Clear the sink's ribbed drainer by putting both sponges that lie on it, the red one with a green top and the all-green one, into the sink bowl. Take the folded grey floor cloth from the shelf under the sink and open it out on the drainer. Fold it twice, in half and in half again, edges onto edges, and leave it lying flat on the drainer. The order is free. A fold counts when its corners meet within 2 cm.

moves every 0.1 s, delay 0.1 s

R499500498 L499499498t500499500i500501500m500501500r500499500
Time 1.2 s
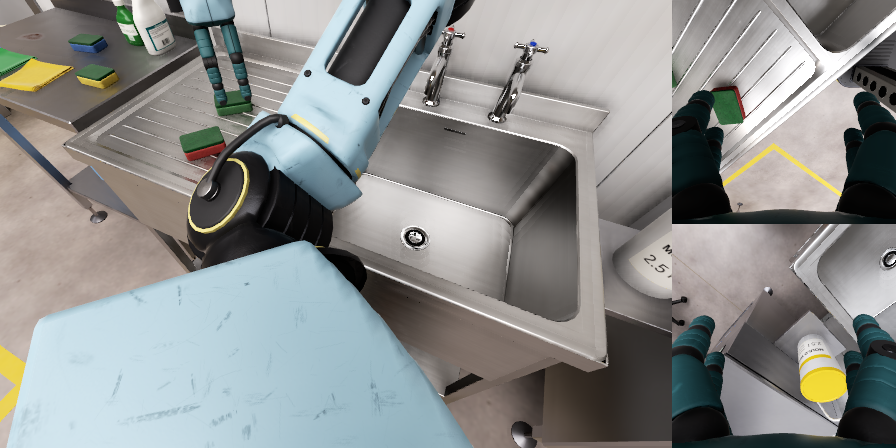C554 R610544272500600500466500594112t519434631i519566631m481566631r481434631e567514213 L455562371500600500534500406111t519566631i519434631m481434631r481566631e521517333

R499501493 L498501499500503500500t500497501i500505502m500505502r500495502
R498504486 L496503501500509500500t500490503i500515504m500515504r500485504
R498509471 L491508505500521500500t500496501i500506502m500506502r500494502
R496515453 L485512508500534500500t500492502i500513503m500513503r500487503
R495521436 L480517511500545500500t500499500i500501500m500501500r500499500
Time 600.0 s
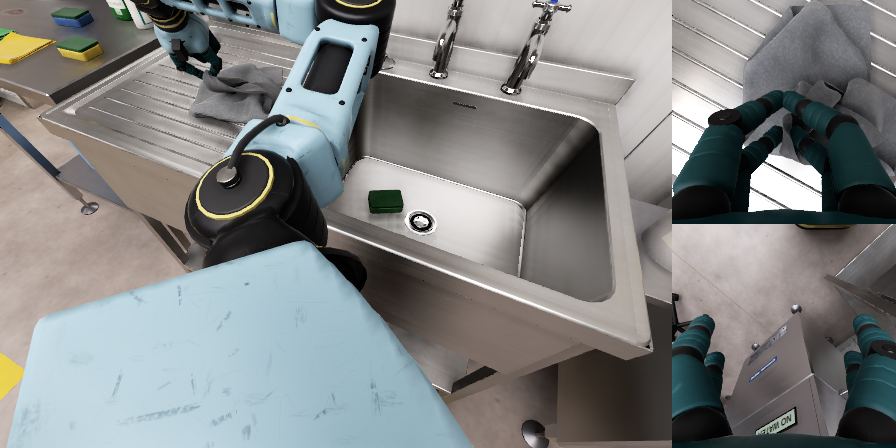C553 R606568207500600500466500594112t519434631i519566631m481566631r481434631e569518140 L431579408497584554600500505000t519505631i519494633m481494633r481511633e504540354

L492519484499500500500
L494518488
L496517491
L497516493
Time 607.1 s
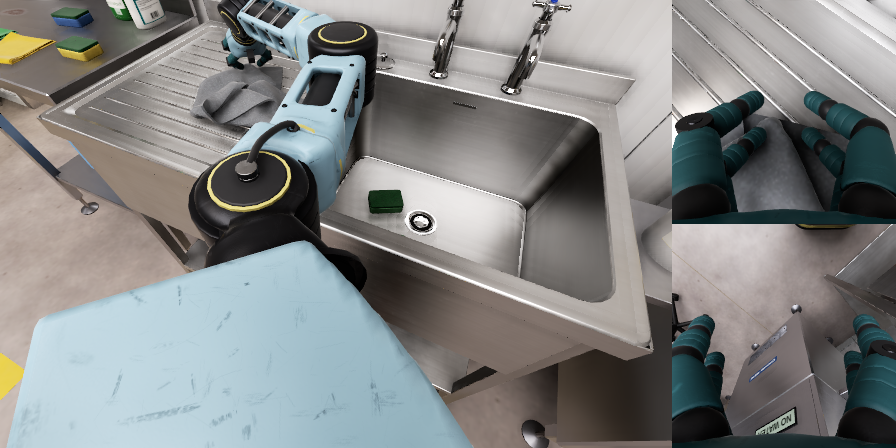C553 R606568207500600500466500594112t519434631i519566631m481566631r481434631e569518140 L442593455477569569595500532032t519524631i519476631m481476631r481525631e501553356

hold
L495500497
L491500496t500495500i500505500m500505500r500495500
L491500496
L494500497t500495500i500505500r500495500
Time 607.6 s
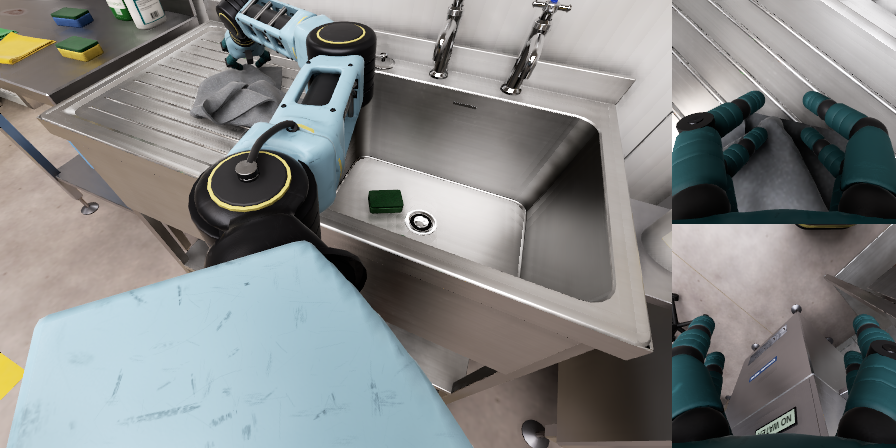C553 R605567204500600500466500594112t519434631i519566631m481566631r481434631e568517137 L441592452477569569595500532026t519521631i519479631m481479631r481522631e501551354

Lt500495500i500505500m500504500r500495500
Lt500495500i500505500m500504500r500495500
Lt500495500i500505500m500504500r500495500
Lt500495500i500505500m500504500r500495500
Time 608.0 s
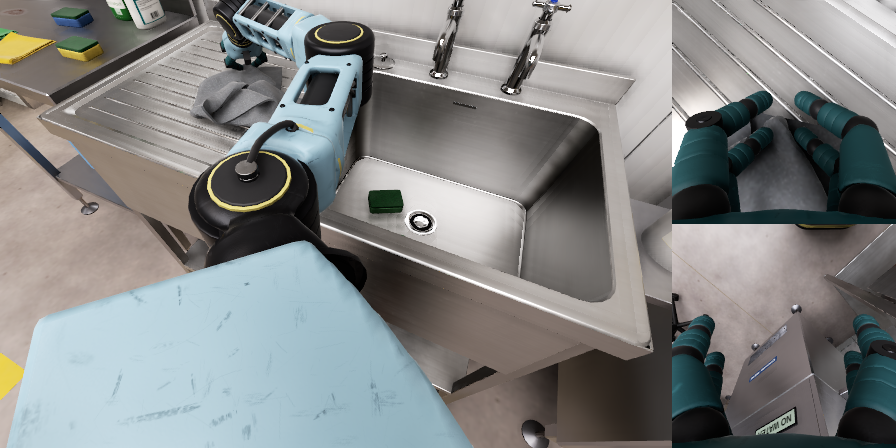C553 R606568207500600500466500594112t519434631i519566631m481566631r481434631e569518140 L440594454477569569595500532014t519515631i519484631m481483631r481516631e500553356

Lt500495500i500505500m500504500r500495500
Lt500495500i500505500m500504500r500495500
Lt500495500i500505500m500504500r500495500
Lt500495500i500505500m500504500r500495500
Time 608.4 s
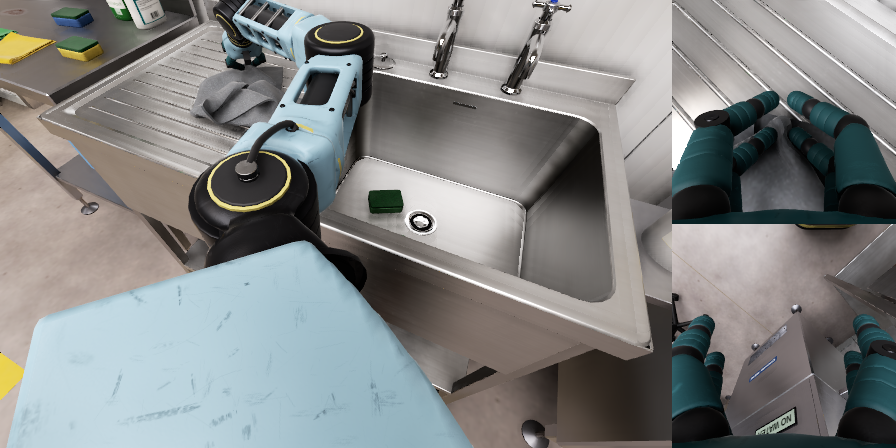C553 R606568207500600500466500594112t519434631i519566631m481566631r481434631e569518140 L440594454477569568595500532002t519509631i519490631m481487631r481511631e500553357

Lt500495500i500505500m500505500r500494500
Lt500495500i500505500m500501500r500494500
L499497499t500494499i500506499r500493499
L499495498t500495499i500507499m500500499r500492499
L499491497t500497499i500505498m500505499r500495498
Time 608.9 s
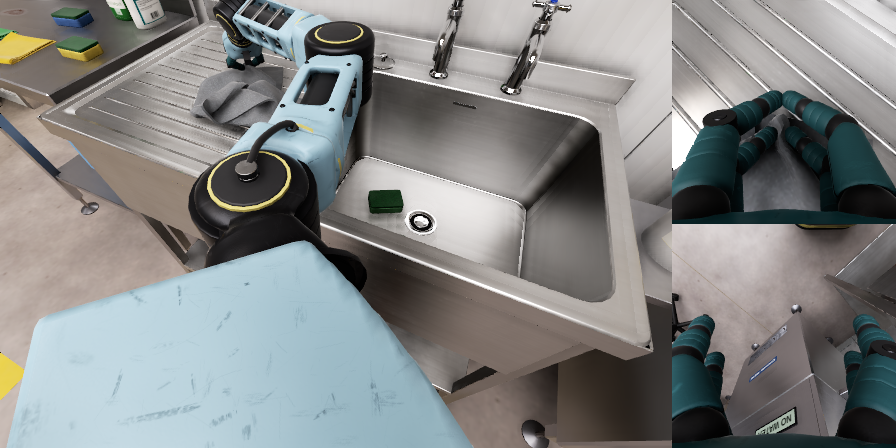C553 R606568207500600500466500594112t519434631i519566631m481566631r481434631e569518140 L440594454477569568595500532000t519504632i519492633m481486632r481507632e500552357

L500487495t500492497i500512495m500513496r500489495
L500483494499499500500t500487494i500519490m500520492r500483491
L501481493t500484492i500523487m500524489r500478488
L501479490498501499500t500485492
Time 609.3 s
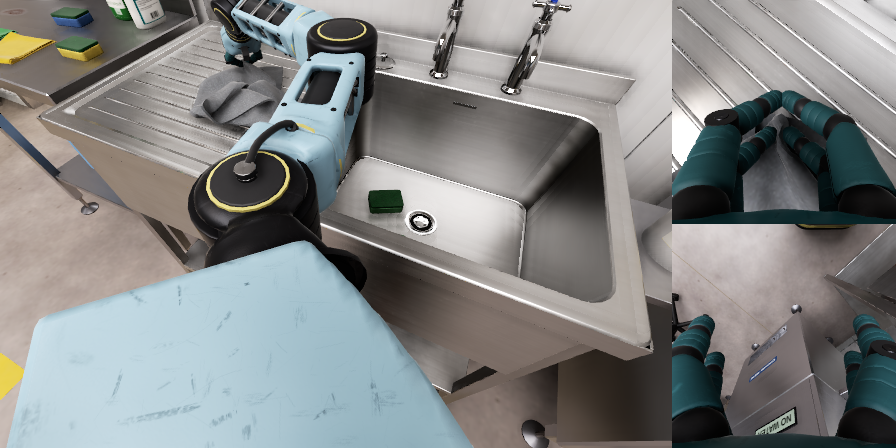C554 R606568204500600500466500594112t519434631i519566631m481566631r481434631e569517137 L440589449477569568595500533000t519503632i519493632m481487632r481506632e502550353

L501477487498502499500i500523487
L500475483497504499500t500485492r500478487
L501475481496504499500
L501476478495505498500
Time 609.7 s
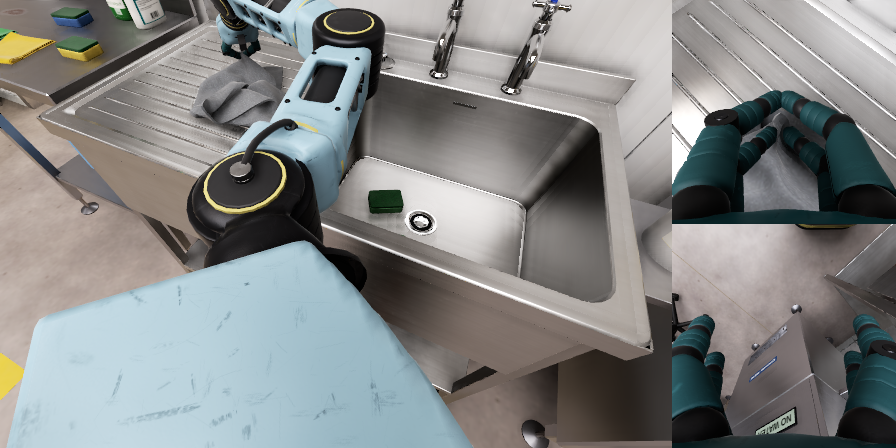C554 R606568204500600500466500594112t519434631i519566631m481566631r481434631e569517137 L441582446479571567595500530000t519503632i519493632m481488632r481506632e504547352

L502478476494505498500
L501481474494505498500
L502484473493505498500
L503487473493505498500
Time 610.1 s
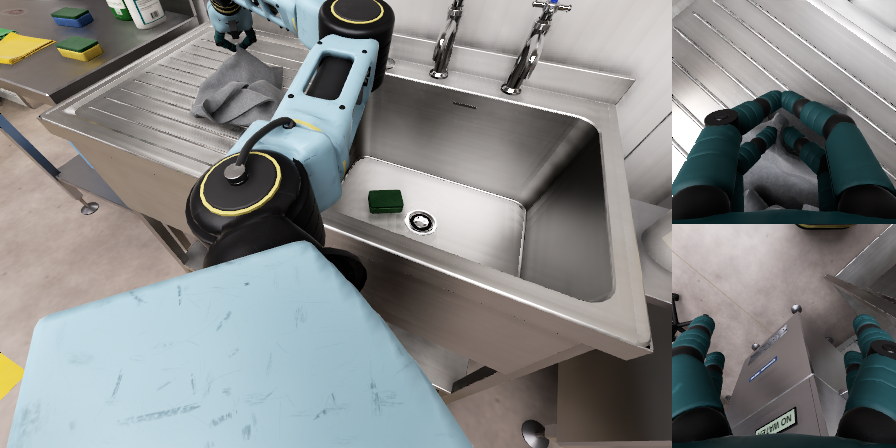C553 R606568207500600500466500594112t519434631i519566631m481566631r481434631e569518140 L441577442483576563597500525000t519503632i519493632m481488632r481506632e506544354

L503489474493505498500
L501492478494504499500
L501494484495503499500
L500497490
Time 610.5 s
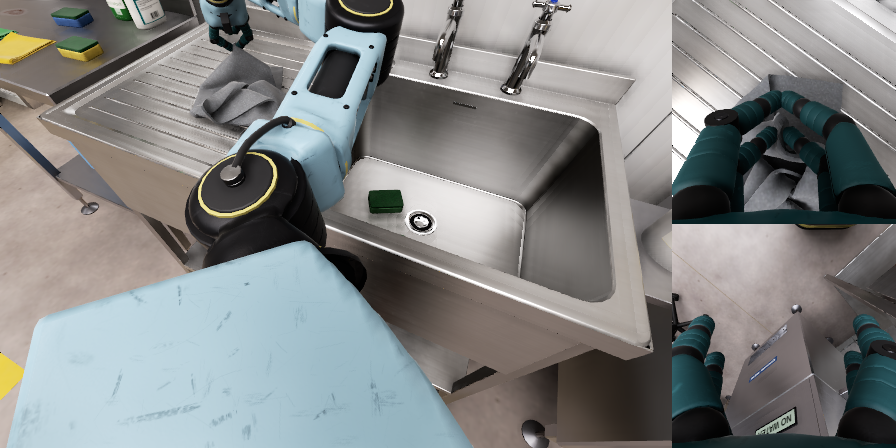C553 R606568207500600500466500594112t519434631i519566631m481566631r481434631e569518140 L442574434488580559598500521000t519503632i519493632m481488632r481506632e507542354

hold
hold
hold
hold
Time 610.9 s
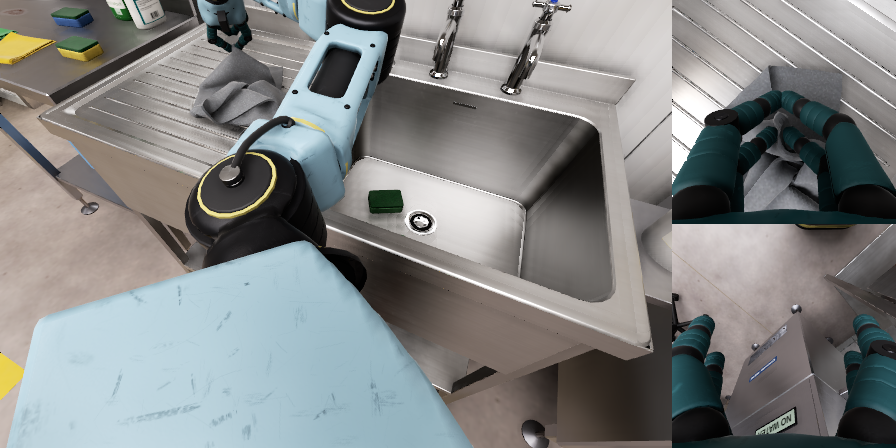C553 R606568207500600500466500594112t519434631i519566631m481566631r481434631e569518140 L442573433488581557598500520000t519503632i519493632m481488632r481506632e507541354

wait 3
L500499496501501500500
L501500491
L502501484502502500500
L502502477502502500500
L502504472503503500500
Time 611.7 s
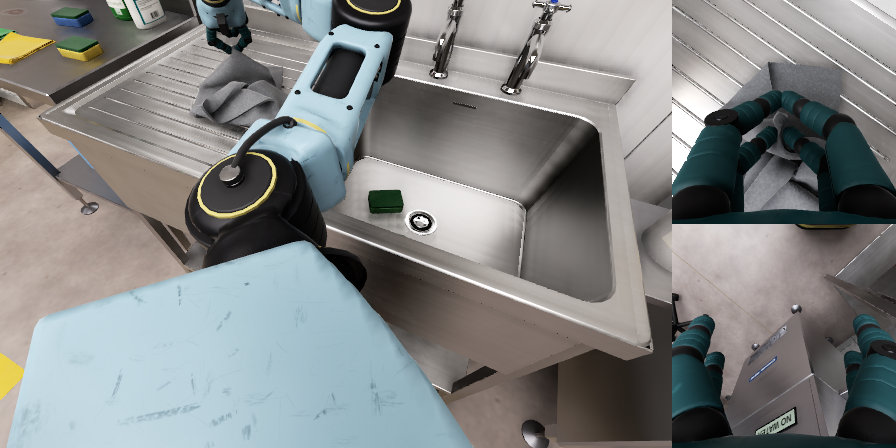C553 R606568207500600500466500594112t519434631i519566631m481566631r481434631e569518140 L443574429489580559598500518000t519503632i519493632m481488632r481506632e510541352

L502506469
L502509470502502501500
L502510472
L502512475
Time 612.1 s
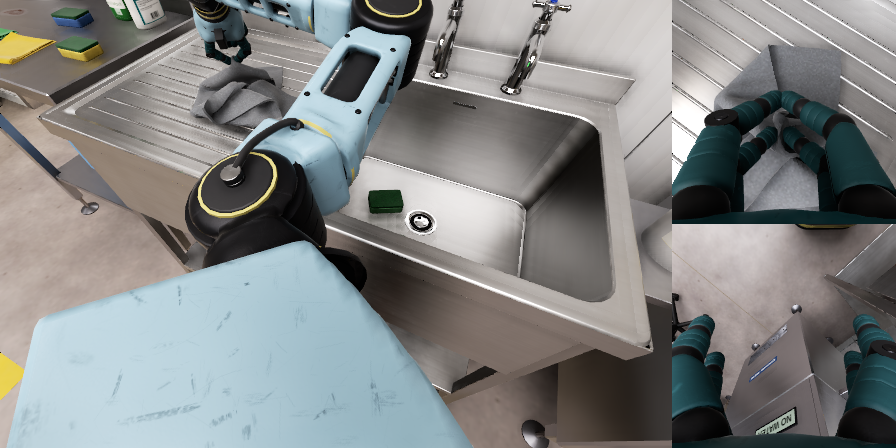C553 R606567204500600500466500594112t519434631i519566631m481566631r481434631e568517138 L444575418490578561599500515000t519503632i519493632m481488632r481506632e516540347

L502512478
L502510483
L501508487
hold
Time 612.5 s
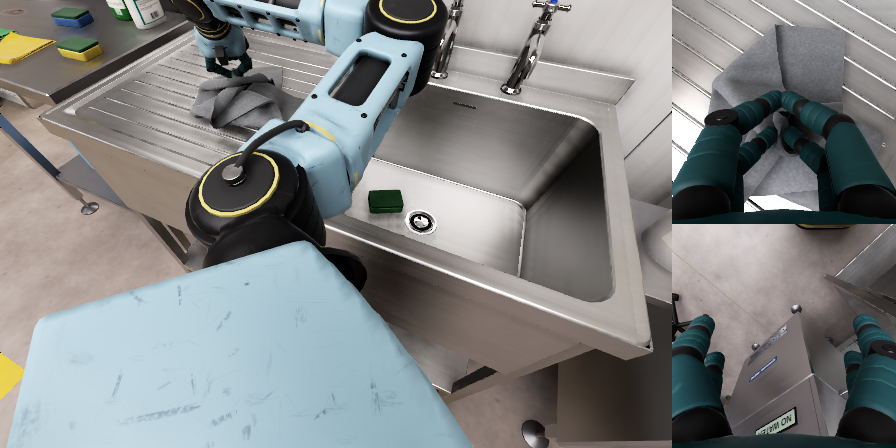C553 R605567204500600500466500594112t519434631i519566631m481566631r481434631e568517138 L445578412490578562599500515000t519503632i519493632m481488632r481506632e519540346

hold
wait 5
L499500498
L499500497
L499502496
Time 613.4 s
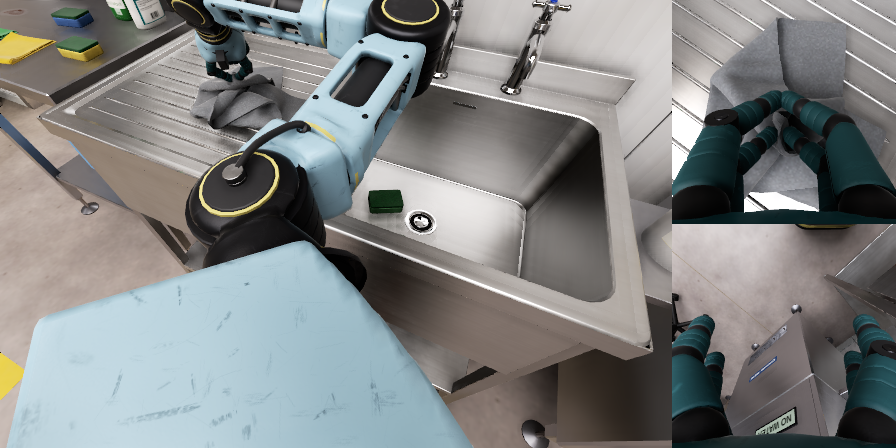C553 R605567204500600500466500594112t519434631i519566631m481566631r481434631e568517138 L445579411490579561599500515000t519503632i519493632m481488632r481506632e519541345

L500504494499500499500
L500506492
L500509491
L500511491
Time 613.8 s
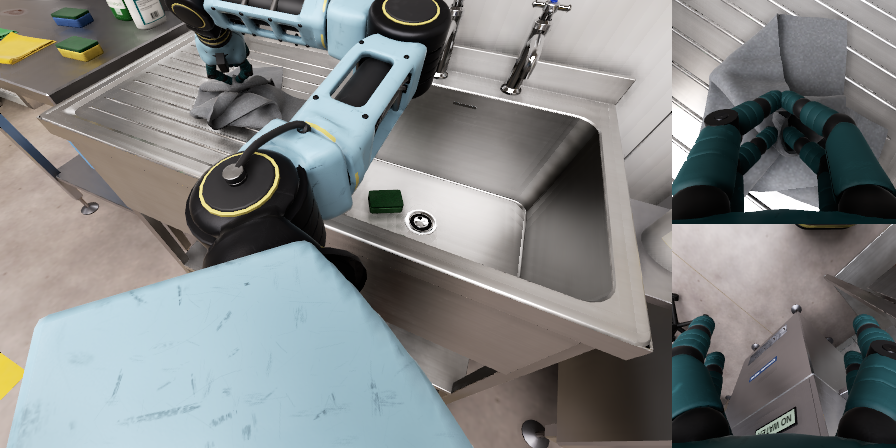C553 R605567204500600500466500594112t519434631i519566631m481566631r481434631e568517138 L445580410491579561599500515000t519503632i519493632m481488632r481506632e520541345

L500511492
L500511494
L500509495
L500507497
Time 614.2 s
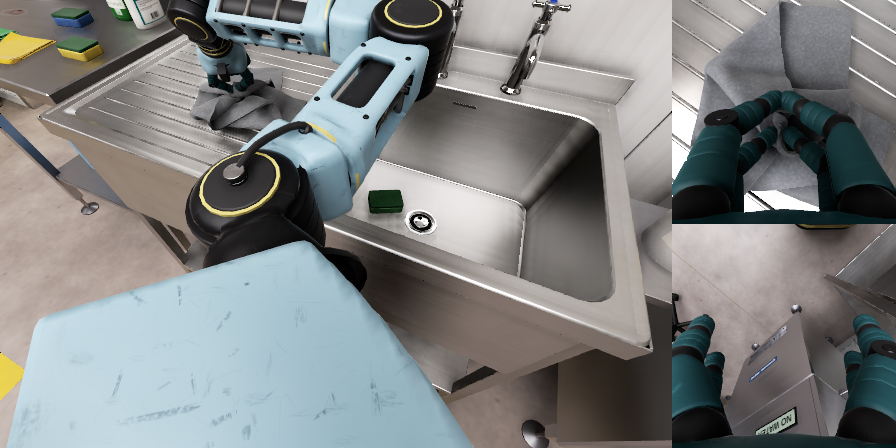C553 R605567204500600500466500594112t519434631i519566631m481566631r481434631e568517138 L446584408491579561599500515000t519503632i519493632m481488632r481506632e521542345

hold
hold
hold
hold
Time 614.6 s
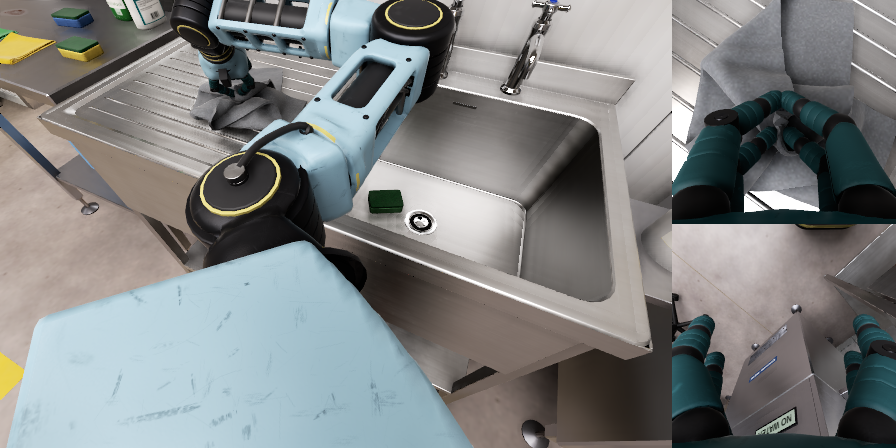C553 R605567204500600500466500594112t519434631i519566631m481566631r481434631e568517138 L446585408491579560599500515000t519503632i519493632m481488632r481506632e521542345

Lt500487493i500521489m500521490r500480489
Lt500498496i500509494m500511494r500492494
Lt500513499i500493498m500496498r500509498
Lt500519499i500484499m500489499r500516499
Lm500488500r500517499
Lt500509500m500488501r500516500
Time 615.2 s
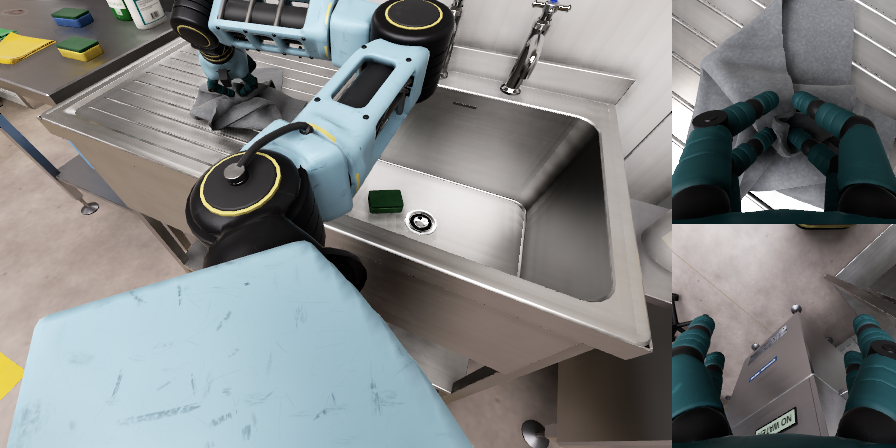C553 R605567204500600500466500594112t519434631i519566631m481566631r481434631e568517138 L446585407491579560599500515022t519520631i519482631m481482630r481517630e521542345

Lm500491501r500512500
Lm500493501r500509501
L499499500t500501501i500498500m500494501r500506501
L499496499
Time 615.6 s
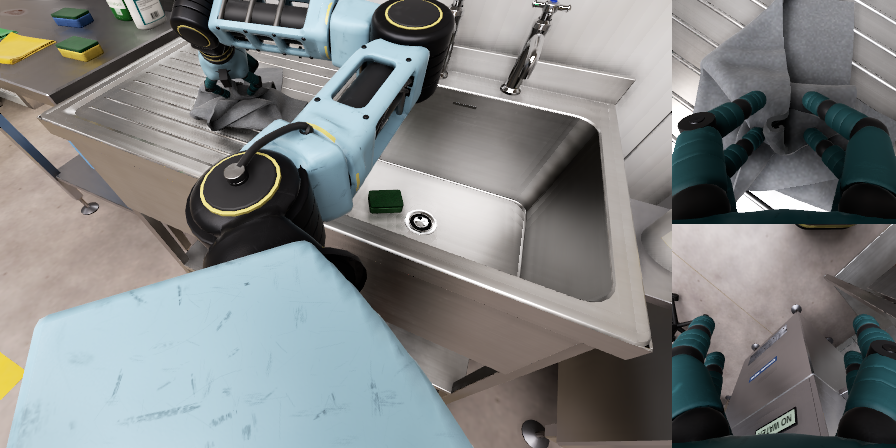C553 R605567204500600500466500594112t519434631i519566631m481566631r481434631e568517138 L446585408491579560599500515030t519523631i519477631m481474631r481528631e521542345

L499491499t500501500r500502500
L500483499m500498501r500500501
L500477501m500499500r500498500
L499474504m500502500r500495500
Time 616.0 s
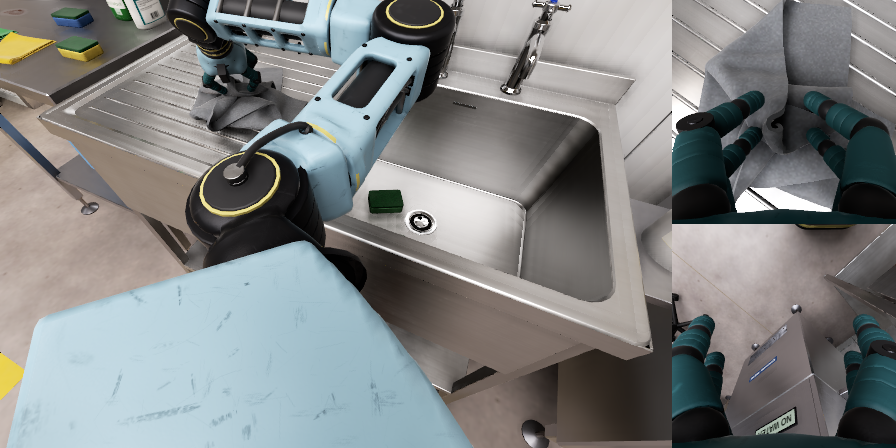C553 R605567204500600500466500594112t519434631i519566631m481566631r481434631e568517138 L446581407491579560599500515032t519524631i519476631m481471632r481529631e521541345

L497475509501500501500t500506500i500494500m500498499r500501500
L496480514m500499500
L494487520502500500500t500509500i500490500m500493500r500508500
L493492524502500500500t500507500r500507500
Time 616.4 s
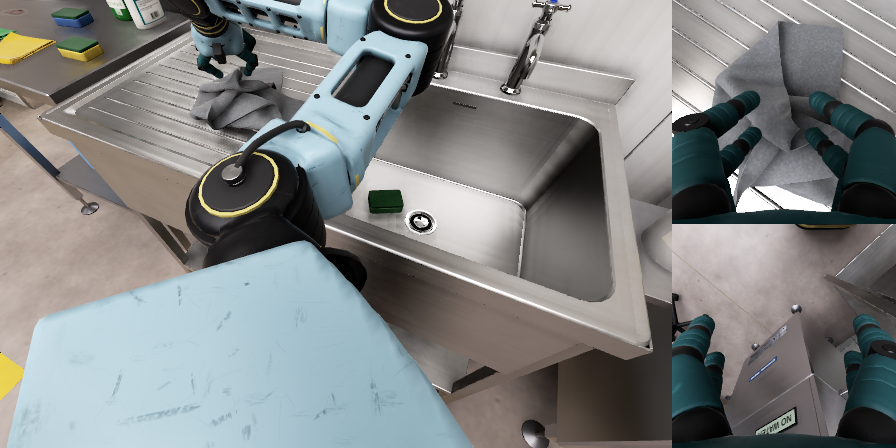C553 R606567204500600500466500594112t519434631i519566631m481566631r481434631e568517138 L445575412490579561599500515044t519530631i519470631m481470631r481530631e518540346

L493495527t500508500i500492500m500492500r500508500
L492496528502500500500t500508500i500492500m500492500r500508500
L493497528t500508500i500492500m500492500r500508500
L493497528503500500500t500510500i500489500m500489500r500511500
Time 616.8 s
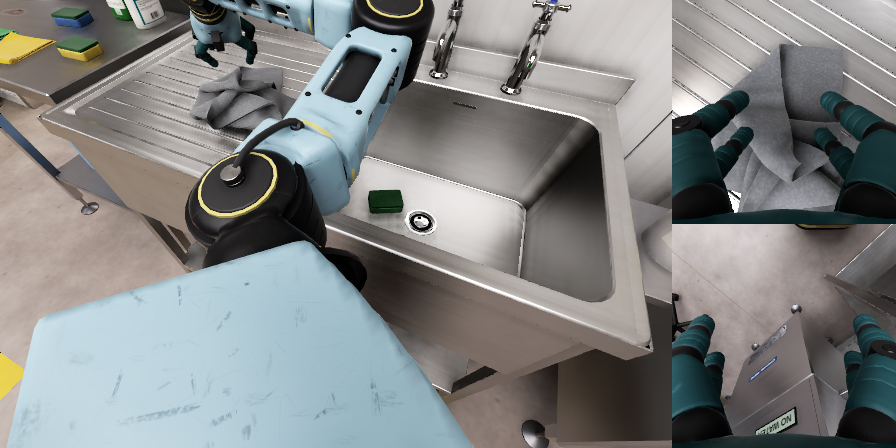C553 R606567204500600500466500594112t519434631i519566631m481566631r481434631e568517138 L443573420491578562599500515063t519540631i519461631m481461631r481539631e513539348

L493498525
L495498520
L496498513
hold
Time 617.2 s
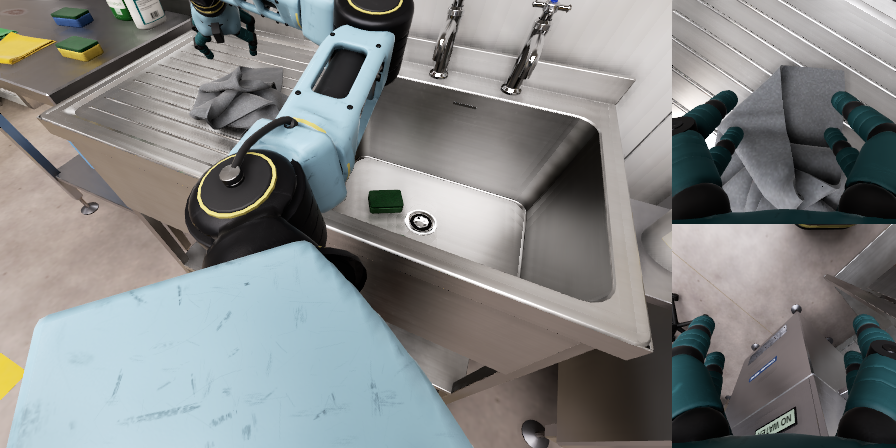C553 R606568207500600500466500594112t519434631i519566631m481566631r481434631e569518140 L441575430490577563599499516078t519548631i519453631m481453631r481547631e509541353

L499498502501500501500
L499499500
hold
hold
